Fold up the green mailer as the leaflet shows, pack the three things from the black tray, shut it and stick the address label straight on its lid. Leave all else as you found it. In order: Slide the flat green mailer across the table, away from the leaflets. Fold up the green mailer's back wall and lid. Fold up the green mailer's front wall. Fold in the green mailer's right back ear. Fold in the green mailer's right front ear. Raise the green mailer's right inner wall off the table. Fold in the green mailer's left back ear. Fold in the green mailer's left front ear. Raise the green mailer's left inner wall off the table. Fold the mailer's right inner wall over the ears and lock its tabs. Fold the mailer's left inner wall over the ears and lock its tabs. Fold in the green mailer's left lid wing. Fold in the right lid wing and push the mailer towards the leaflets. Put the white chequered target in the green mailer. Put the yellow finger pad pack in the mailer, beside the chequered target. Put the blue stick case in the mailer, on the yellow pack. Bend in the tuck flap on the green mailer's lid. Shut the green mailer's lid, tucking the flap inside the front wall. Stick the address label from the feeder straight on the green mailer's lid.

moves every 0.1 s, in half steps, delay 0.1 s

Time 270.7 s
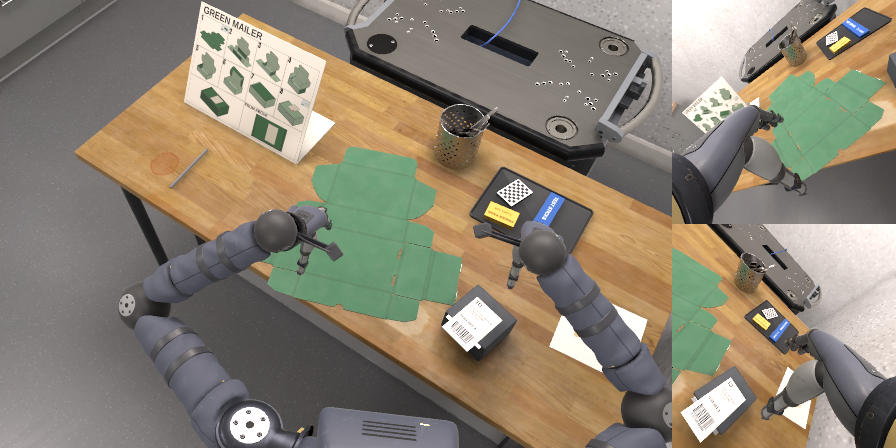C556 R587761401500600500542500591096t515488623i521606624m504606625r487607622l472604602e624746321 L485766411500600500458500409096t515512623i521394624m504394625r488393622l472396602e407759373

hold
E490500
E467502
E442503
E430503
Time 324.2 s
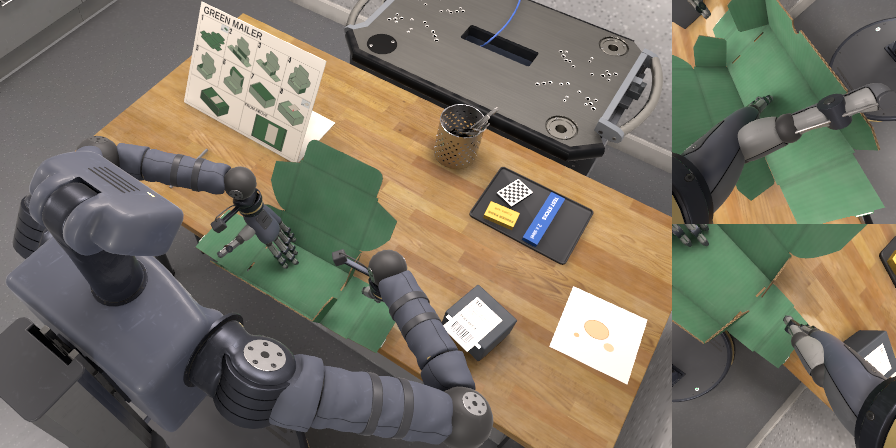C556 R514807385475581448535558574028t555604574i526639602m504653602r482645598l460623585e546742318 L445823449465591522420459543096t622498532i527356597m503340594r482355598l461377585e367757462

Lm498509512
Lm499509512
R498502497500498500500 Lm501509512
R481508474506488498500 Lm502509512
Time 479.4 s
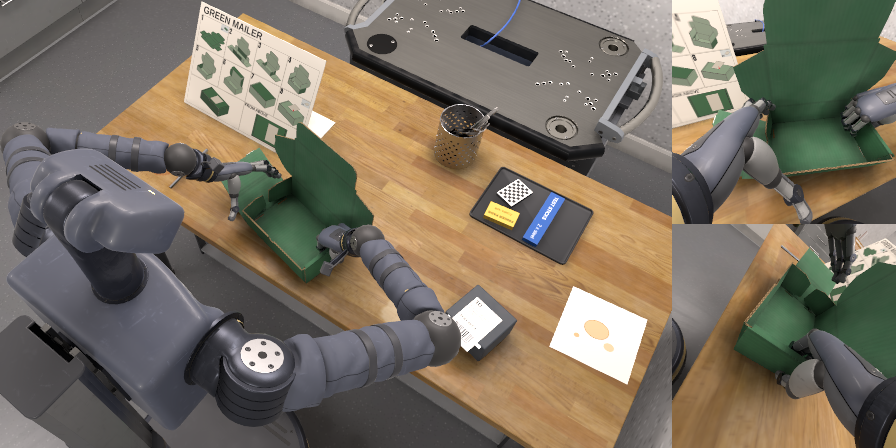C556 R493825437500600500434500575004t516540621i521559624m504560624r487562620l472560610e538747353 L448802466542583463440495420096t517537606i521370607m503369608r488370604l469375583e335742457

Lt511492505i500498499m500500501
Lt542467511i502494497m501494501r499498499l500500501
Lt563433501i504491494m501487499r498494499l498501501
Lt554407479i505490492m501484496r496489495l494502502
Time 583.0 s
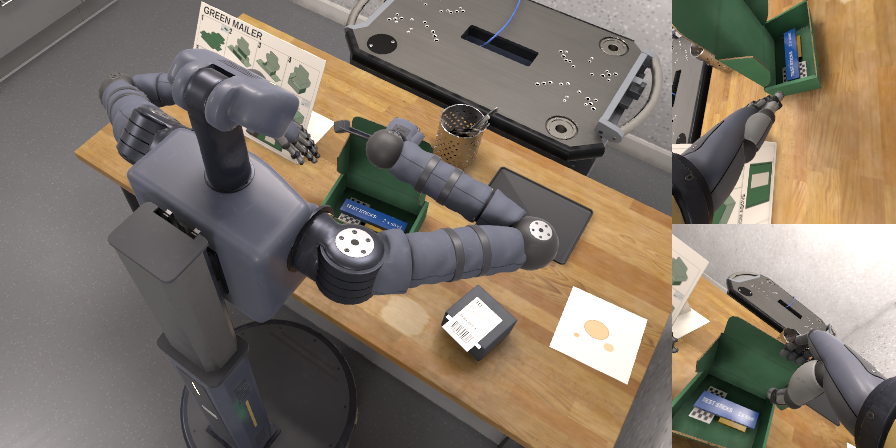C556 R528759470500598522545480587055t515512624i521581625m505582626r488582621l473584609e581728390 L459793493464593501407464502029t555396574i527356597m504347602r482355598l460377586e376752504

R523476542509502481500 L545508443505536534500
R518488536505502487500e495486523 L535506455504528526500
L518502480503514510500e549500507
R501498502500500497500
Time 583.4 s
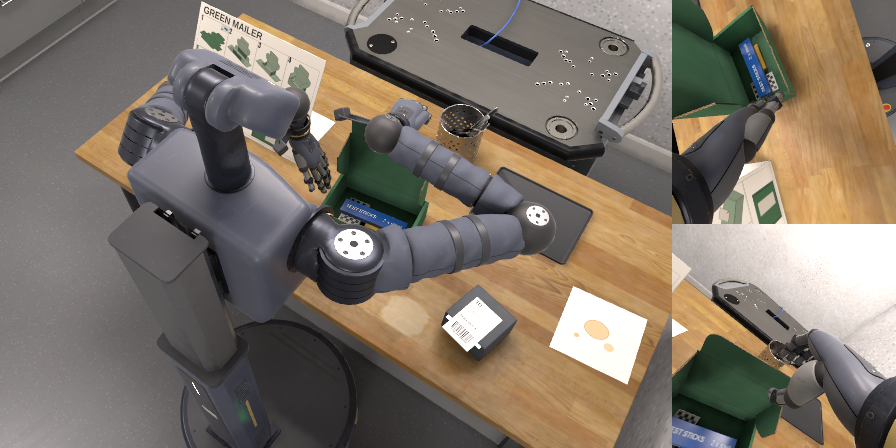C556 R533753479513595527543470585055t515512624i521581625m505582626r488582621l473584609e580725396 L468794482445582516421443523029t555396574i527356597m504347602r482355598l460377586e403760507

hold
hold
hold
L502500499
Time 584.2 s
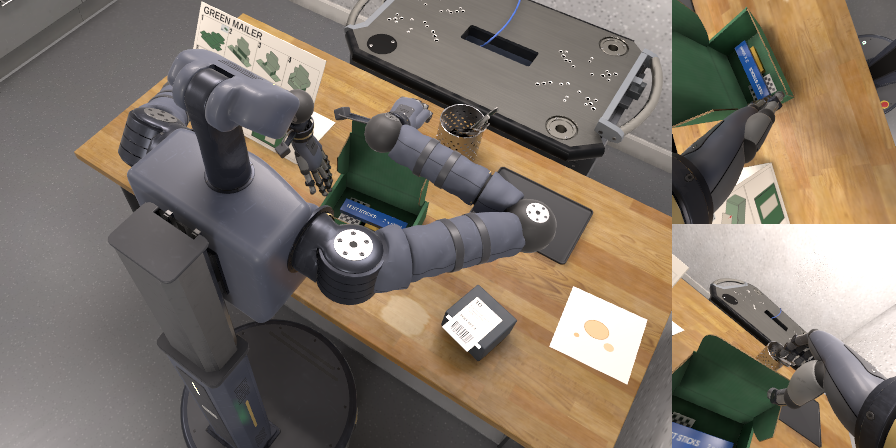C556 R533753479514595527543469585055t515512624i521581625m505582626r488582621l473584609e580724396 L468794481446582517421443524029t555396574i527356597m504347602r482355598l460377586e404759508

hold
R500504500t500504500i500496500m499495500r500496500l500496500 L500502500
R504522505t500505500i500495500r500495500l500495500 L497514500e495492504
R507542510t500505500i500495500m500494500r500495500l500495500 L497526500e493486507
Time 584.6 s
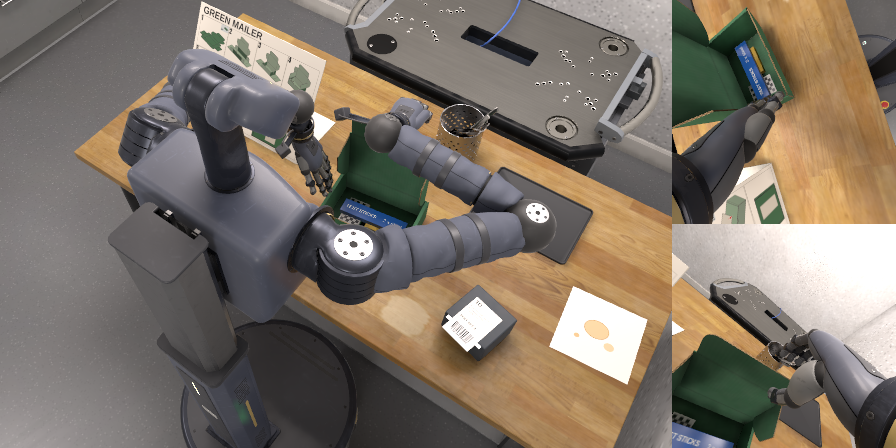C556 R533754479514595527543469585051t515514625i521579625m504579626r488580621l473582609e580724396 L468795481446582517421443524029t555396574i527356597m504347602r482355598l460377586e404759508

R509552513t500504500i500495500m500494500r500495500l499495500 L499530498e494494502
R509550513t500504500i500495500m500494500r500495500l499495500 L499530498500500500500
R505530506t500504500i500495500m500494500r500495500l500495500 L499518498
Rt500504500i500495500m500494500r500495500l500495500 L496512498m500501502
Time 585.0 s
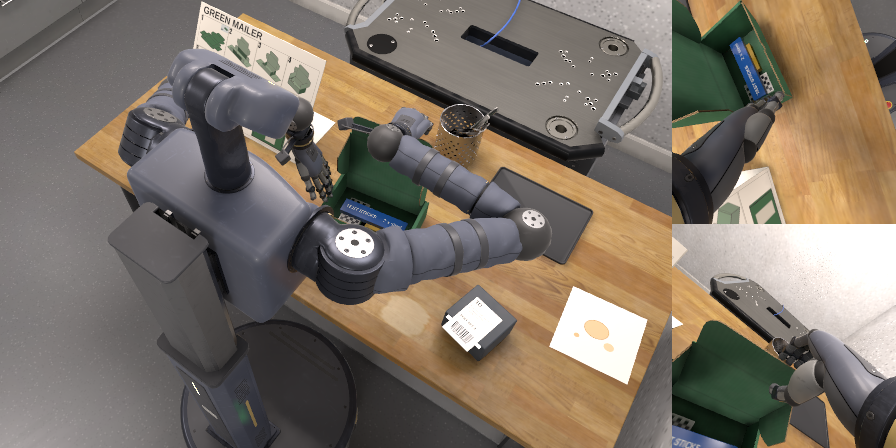C556 R535764482514595527543470585039t515519625i521573625m504572626r488573621l472575609e580730395 L468800481447583517421444524029t555396574i527356597m504346601r482355598l460377586e402758508

Rt500504500i500495500m500494500r500495500l500495500
Rt500505500i500495500m500494500r500495500l500495500
Rt500505500i500495500m500494500r500495500l500495500 Lm501501502
Rt500505500i500495500m500494500r500495500l500495500 Lm501501501
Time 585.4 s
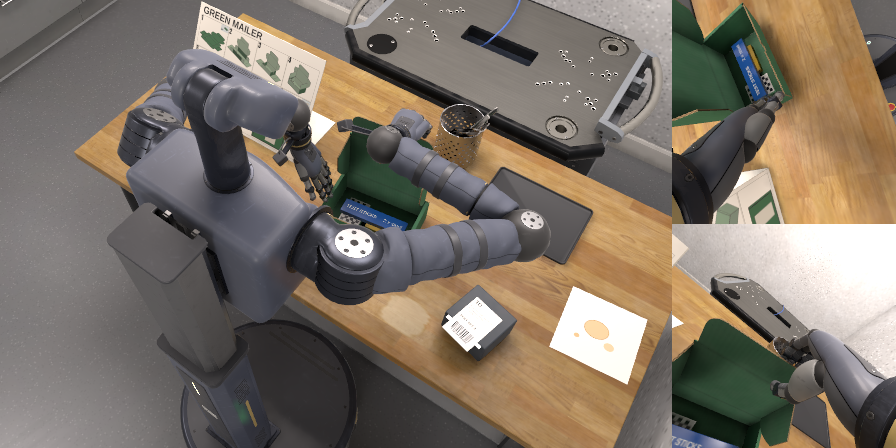C556 R535765482514595527543469585027t515524625i521567626m504564626r488567621l472569609e580730395 L468800481448584516419446524029t555396574i527356597m504346602r482355598l460377586e401758508

Rt499505500i500494500m500494500r500495500l500495500
Rt499505500i500494500m500494500r500495500l500495500 Lm501505505
Rt500505500i500494500m500494500r500495500l500495500 Lm502500499
Rt500506500i500494500m500493499r500495500l500495500
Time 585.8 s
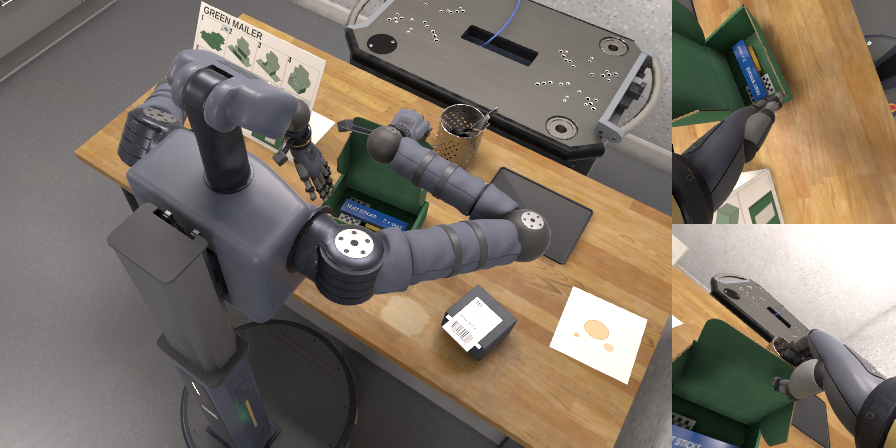C556 R535765482514595527543469585013t515530625i521559626m504557626r488560622l472562609e580730395 L468800481449584516419446524028t555396574i527356597m504348604r482355598l460377586e401758508

Rt500506500i500494500r500495500l500495500 Lm502499497
R500502500t500506500i500494500r500495500l500495500 Lm501499497
R497504492506500498500t500506500m500499500r500495500l500495500 Lm501499497
R493506483511500495500t501505498i500497498m500498499r500492500l500492500 Lm501499497
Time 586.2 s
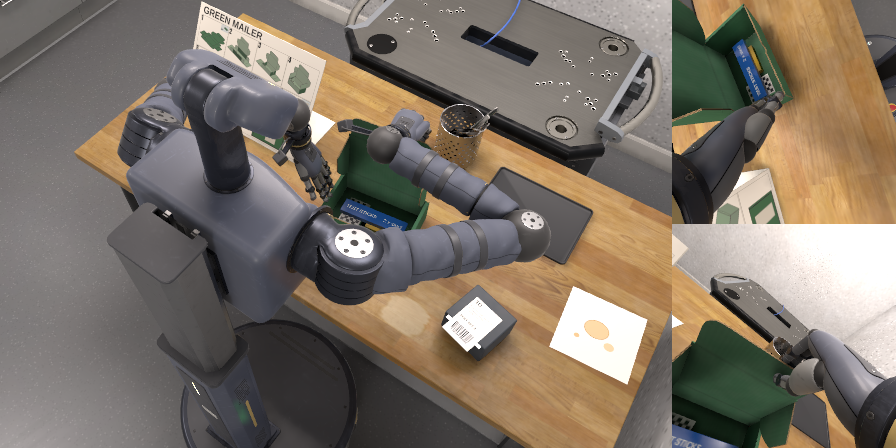C556 R535765481514595528543469585002t515536625i521553626m504552626r488554622l472556609e580730395 L468800481449584516419446524029t555396574i527356597m504348604r482355598l460377586e401758508

R490510480514500492500t501510496i500495497m501496498l501499500 Lm501499496
R491516484517502493500t502515494i499494497m501495497r500497499l501497499
R499520498526502489500i499496498r500497498l502497499 Lm502501498
R505528511534500483500m500496498r501495498l501497499 Lm502498495
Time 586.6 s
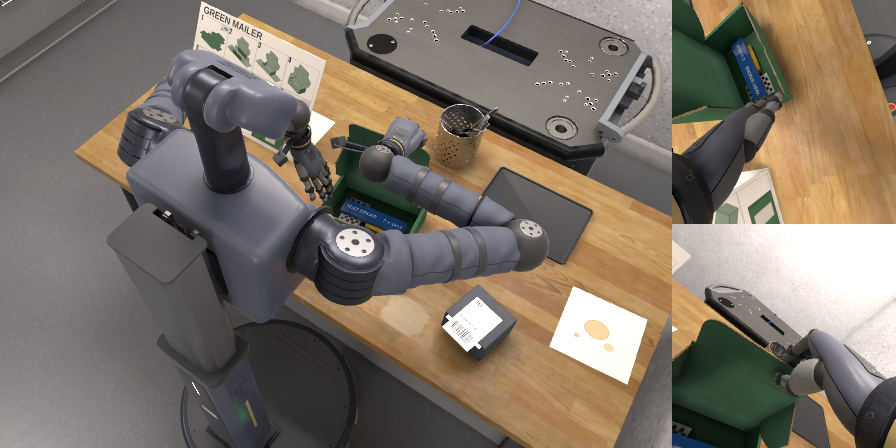C556 R533765478520590540541455580000t515537624i521551625m505551625r487551623l472555610e580734392 L468801481448584516420445524029t555396574i527356597m504346600r482355598l460377586e401758508

R511538519538500480500r501496498e489548485 Lm502500500
R515548524537502483500i500494498e486548491
R514556527531502488500t502511496m500495498 Lm502501503
R515558524525502490500
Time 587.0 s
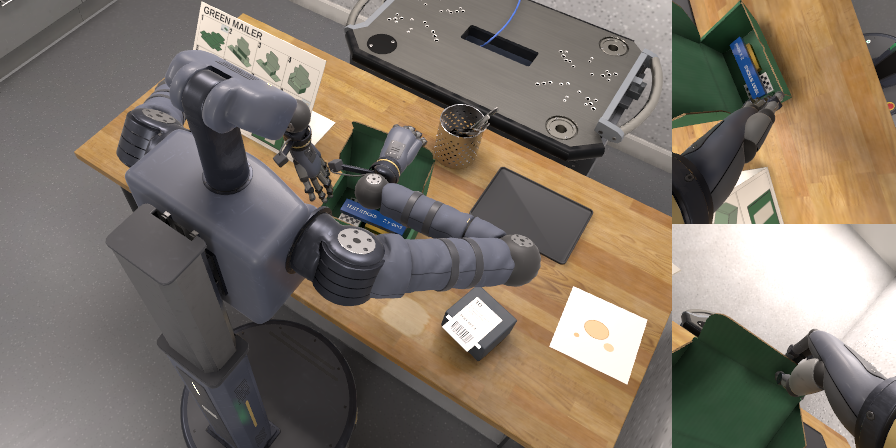C556 R535769483532571563532430564000t515540623i521553625m504553626r487553623l472557610e578742389 L467801481447583517420445523030t555396574i527356597m504345598r482355598l460377586e401758508

R510556517519500492500 Lm502501503
R507554513514500495500
R507548510510502497500r501496498 Lm502501503
R506546508506502498500 Lm502502503
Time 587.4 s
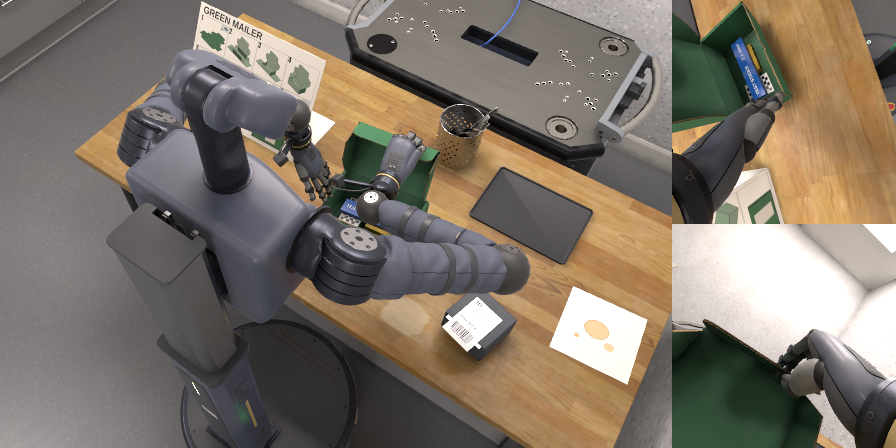C556 R537776487536559572526419553000t515539623i521554626m504554626r487553623l473552609e575750389 L468801481448584517420445523030t555396574i527356597m504346600r482355598l460377586e401758508

R504538505500500500500 Lm502501501
Lm502502503
hold
hold
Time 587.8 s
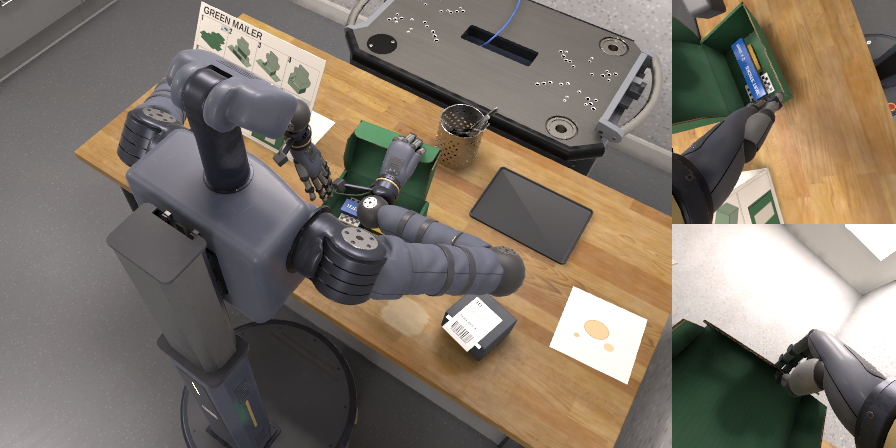C556 R538778488538555574524416549002t515540623i521556626m504557627r487555623l473552609e574753389 L468801481448584517419446523030t555396574i527356597m504346601r482355598l460377586e401758508

Lm502502503
Lm502502502
Lm502501501
Lm502502502
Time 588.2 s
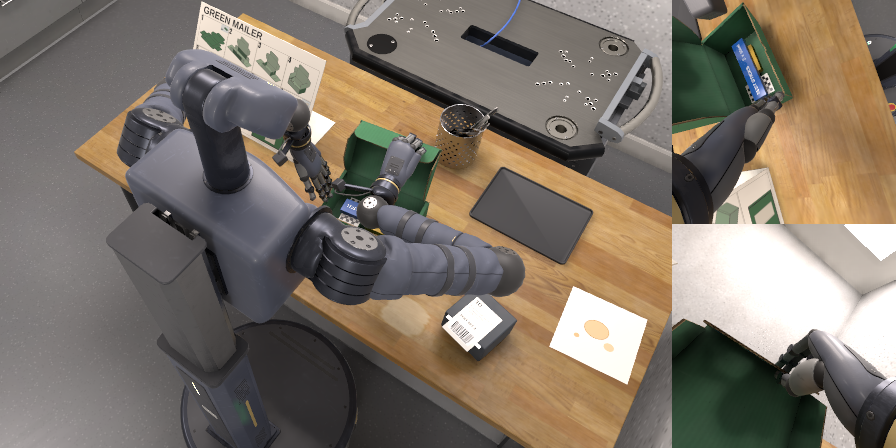C556 R538778488538555574524416549002t515540623i521556626m503557627r487555623l473552609e574753389 L468800481448584516419446523029t555396574i527356597m505346602r482355598l460377586e401758508

Rt501508497i499492497m501493497r501496498 Lm502502502
R498516494t500503499i500497499m500497499r500499499e501496502 Lm502501500
R495508489490500507500t500499500i500501500m500501500r500501500l500501500
R493496483489500508500t500497500i500501500m500501500r500501500l500503500
R488482477489500508500t500496500i500501499m500502499r500502499l500504500 Lm501500499
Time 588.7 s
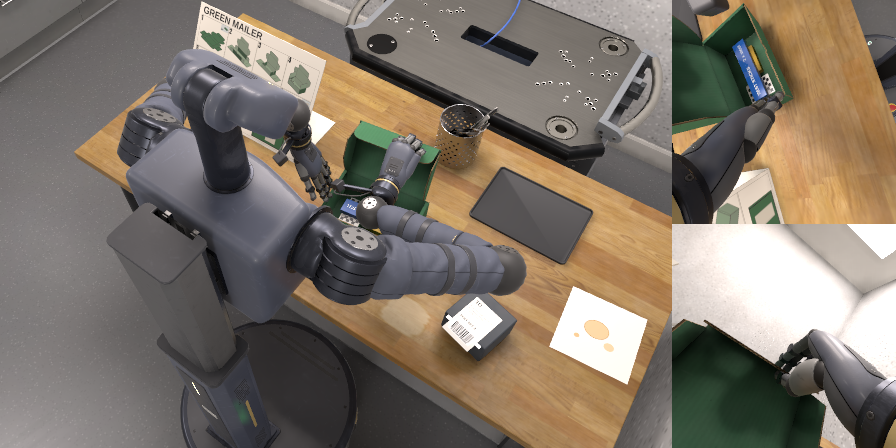C556 R537778487537557573525418551005t515540623i521559627m503559628r487557624l473552609e574752389 L468800481449584516419446524029t555396574i527356597m505347603r482355598l460377586e401758508

R479470468487500507500t500496500i500502499m500503499r500503499l500505500 Lm501500499
R470462465486502508500t500487501i500512499m500511498r499517500l500512500e506486505 Lm501500498
R459452470477502512500t500479502i500520499m501513498r501517499l499518501e503480528 Lm501499497
R450444479466500517500t500475501i500522499m500521499r501518499l499521501e498476548 Lm501498495
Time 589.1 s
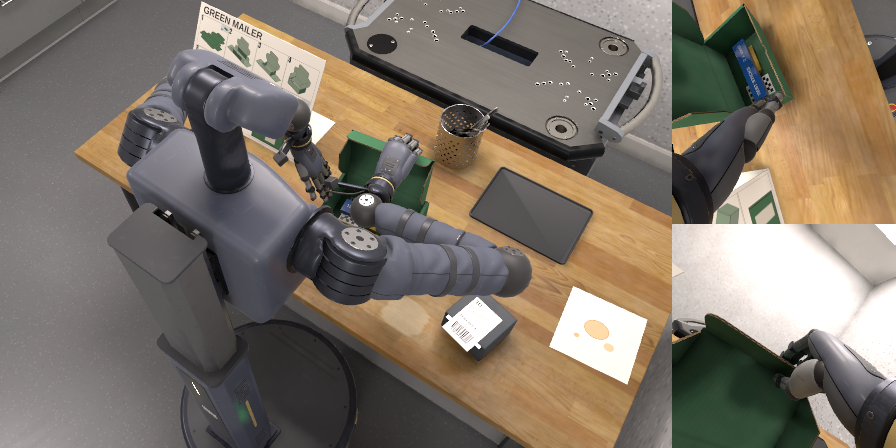C556 R533772480534565568530424558016t515533623i521563626m504564626r487564623l473559609e576749388 L468800481449584516419446524029t555396574i527356597m505348603r482355598l460377586e401758508

R445446485461500521500t500484500i500514499l499519500e490474569 Lm501497494
R447452491458500520500i500506500m500509500r500508499l500513499e484470580 Lm501497493
R474454511458500520500i500501500 Lm501499496
R499454533456500522500
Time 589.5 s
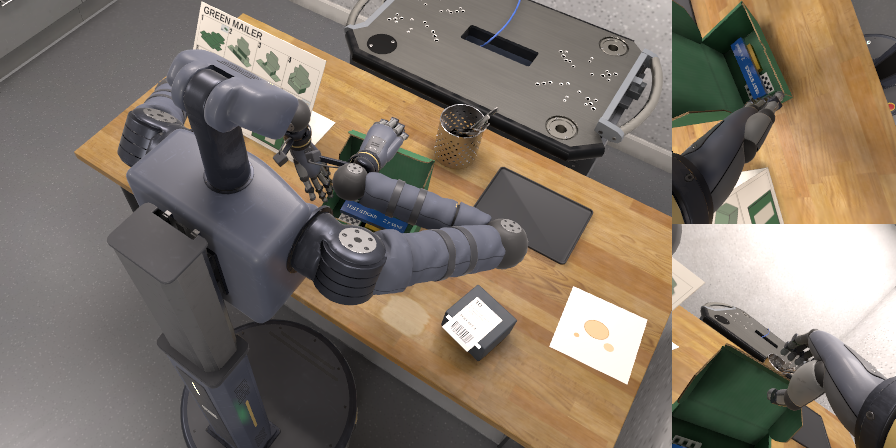C556 R521762475524585547539447576060t515510624i521585625m504584625r487582622l472584610e574744402 L468801481448584516420445524030t555396574i527356597m505345598r482355598l460377586e401758508

R513460542456500522500l500501500 Lm501500500
R517468544456500522500 Lm501500501
R521484546456500524500 L500504500m501500502
R523498545458500523500 Lm500502504
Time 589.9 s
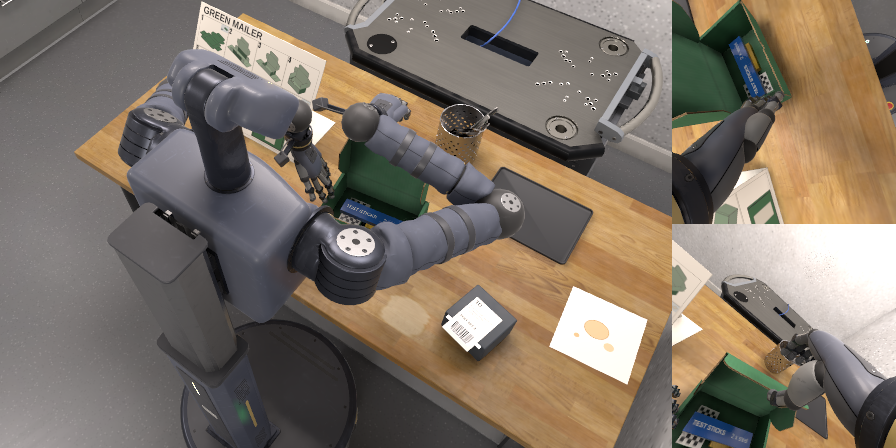C556 R522753483509598517545481587060t515509624i521585625m504585625r487585621l472587609e572735411 L468801481447583516421444524031t555396574i527356597m505343595r482355598l460377586e402758508

R525516546458500523500
R528532546459500522500e481492531 Lm499503505
R532546544461500521500e479498530 Lm499503505
R533554535464500518500e478504528 Lm499504506
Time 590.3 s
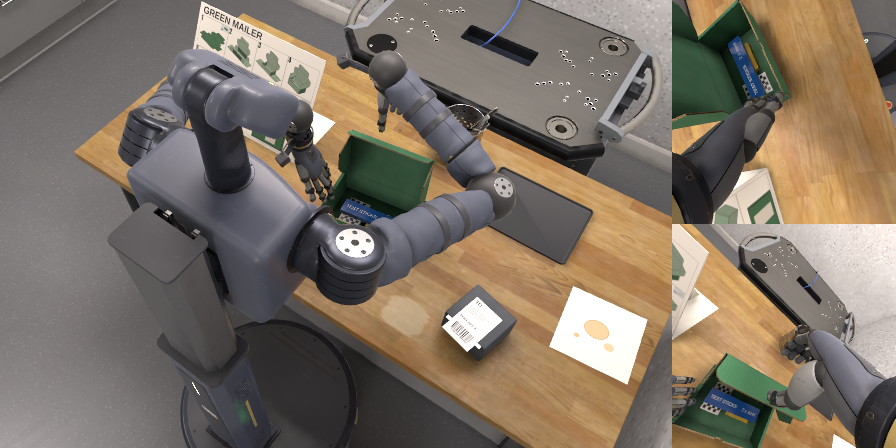C556 R527756491492598484545518588060t515509624i521585625m504585625r487585621l472587609e568732419 L468801481446583517421444524031t555396574i527356597m505343595r482355598l460377586e402758508

R529558516469500515500
R523554501477500512500 Lm499504506
R515534497487500507500 Lm498505506
R504512499 Lm498505507
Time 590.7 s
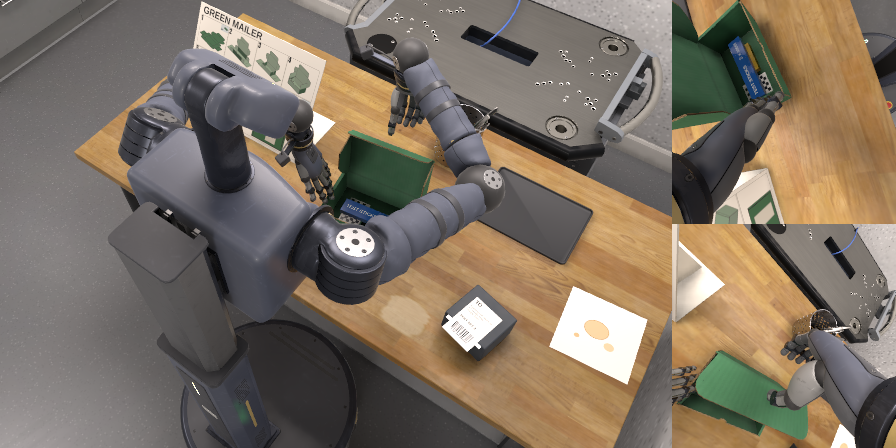C556 R532768495480590461540544580060t515509624i521585625m504585625r487585621l472587609e564734423 L468801481446583517421444524031t555396574i527356597m505343596r482355598l460377586e402758508

Lm498506508
Lm499507508
Lm499508509
Lm499508510
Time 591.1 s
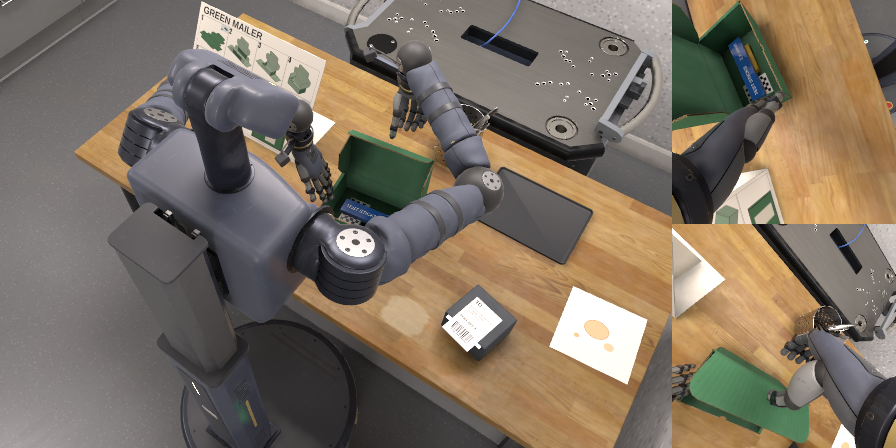C556 R533769495479589459540546579060t515509624i521585625m504585625r487585621l472587609e564735423 L468801481447583517421444524031t555396574i527356597m504343598r482355598l460377586e402758508

Lm499508510
Lm499507508
Lm500511511
R498500501 Lm500505504
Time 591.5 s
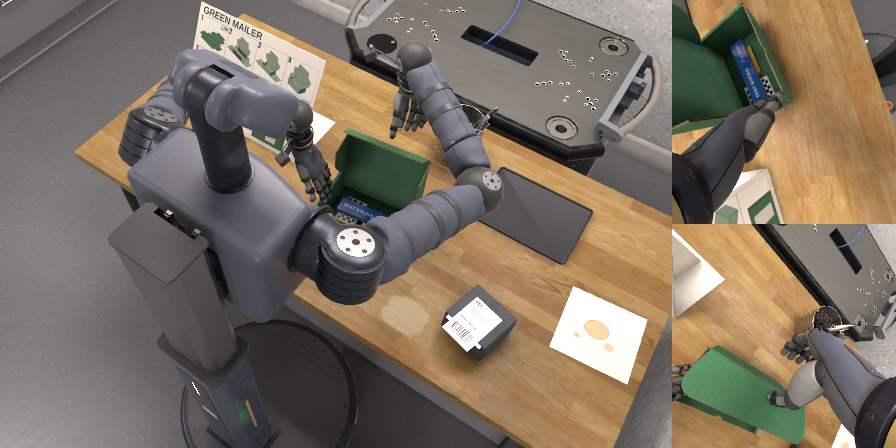C556 R533769495479589459540546580060t515509624i521585625m504585625r487585621l472587609e564735423 L468801481446583517421444524028t555396574i527356597m504349605r482355598l460377586e402758508

Lm500501500
Lm500496495
R498500497 L498492501m500495494
R494500492 L495476504m500495493
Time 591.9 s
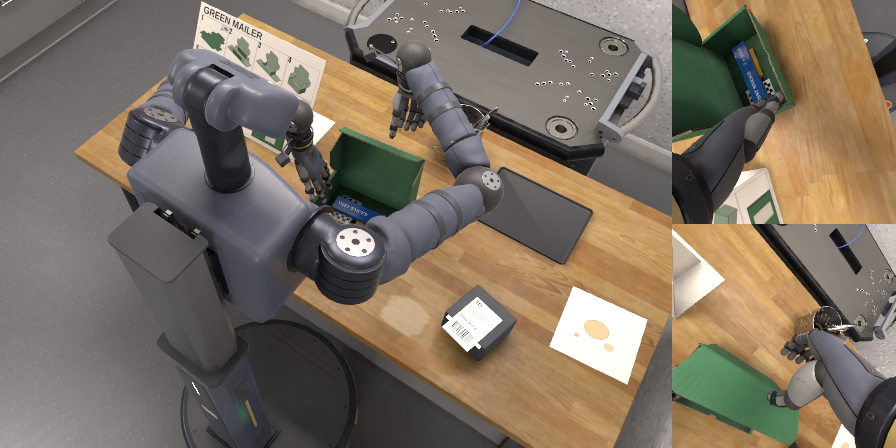C556 R533769495479589459540546580060t515509624i521585625m504585625r487585621l472587609e564735423 L468801481446582517421443524025t555396574i527356597m504355612r482355598l460377586e402758508

R495502489500502500500 L491472504m500494492
R493504487 L486482508500504500500m501493492
R492504489500502500500 L486498508
R492502489 L490512507m500495494
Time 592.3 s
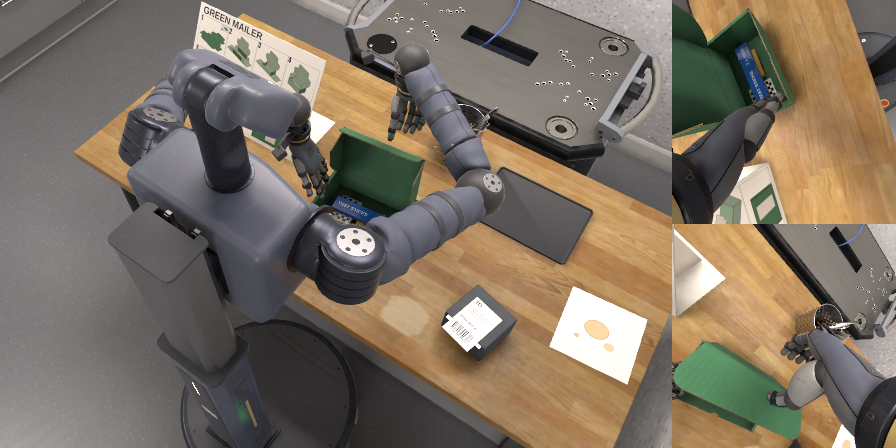C556 R532769493479589460541545579060t515509624i521585625m504585625r487585621l472587609e565735422 L466797482446582517422443525027t555396574i527356597m504352608r482355598l460377586e401756509

R493502487500502500500 L495520504m500496495
R493504487 L496522501
R496502491 L496518501m500497496
Lm500498497
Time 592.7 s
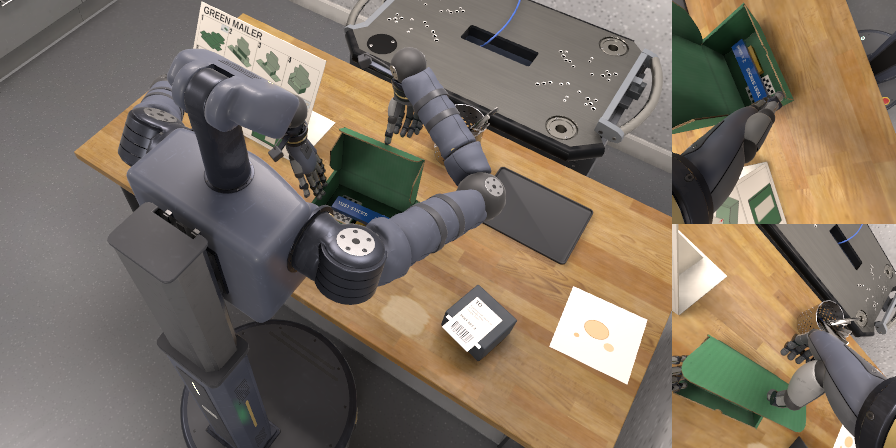C556 R530770490479589460542545579060t515509624i521585625m504585625r487585621l472587609e565737420 L464800483446582518422443525028t555396574i527356597m505348604r482355598l460377586e398756509

R498500501
Lm499499498
Lm499499498
Lm499499497
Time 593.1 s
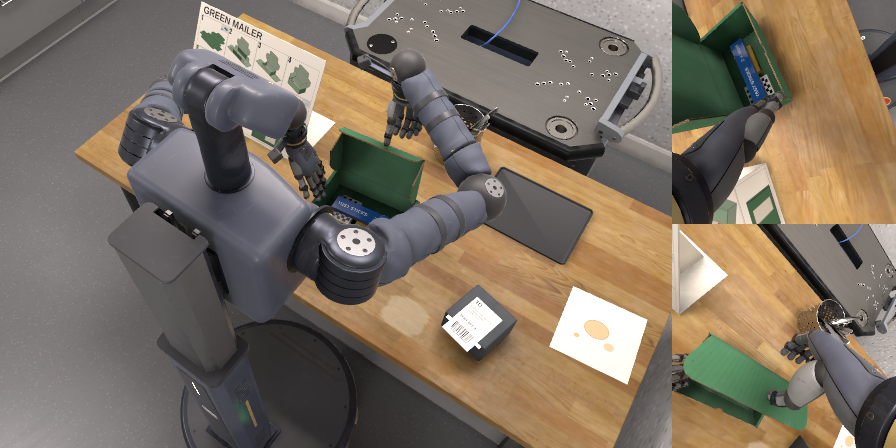C556 R530770490479589460542545579060t515509624i521585625m504585625r487585621l472587609e566737420 L464801483447583518421444526029t555396574i527356597m505346602r482355598l460377586e398757508

L498500501m499500497
L500486500
L502472499
L494474505501502502500m499501500
L483488510m500499501
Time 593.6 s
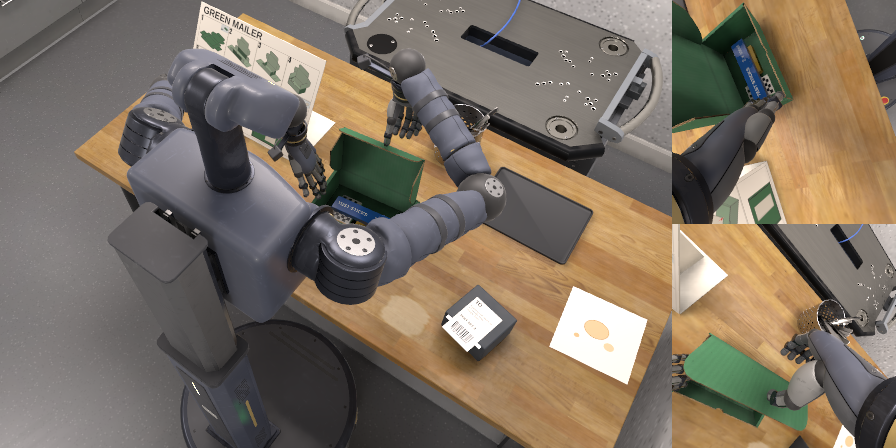C556 R530770490479589460542545579060t515509624i521585625m504585625r487585621l472587609e566737420 L464798483446582517422443525029t555396574i527356597m504347600r482355598l460377586e398756509

R499500498 L483506507500502500500
L492518503m501500502
L498522501
L500520500
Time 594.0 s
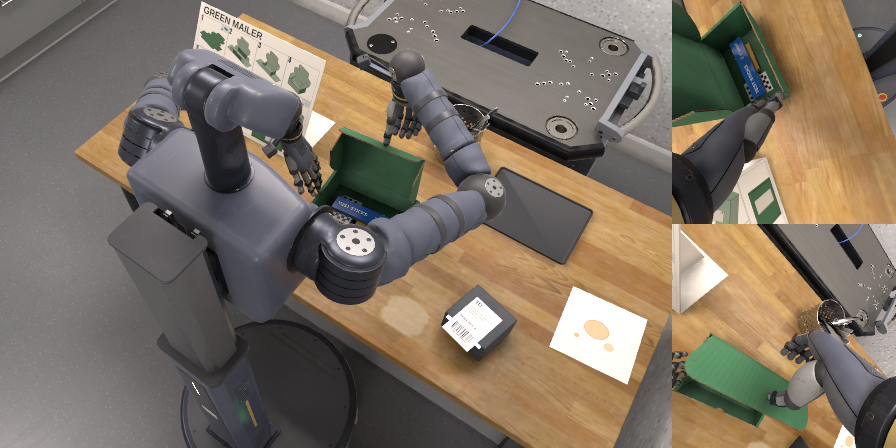C556 R529770490479589460542545579060t515509624i521585625m504585625r487585621l472587609e566737420 L461799485446582519422443526030t555396574i527356597m504345601r482355598l460377586e395755509

L500514500m500501501
L497512500m499502501
Lm499501501
Lm499502502
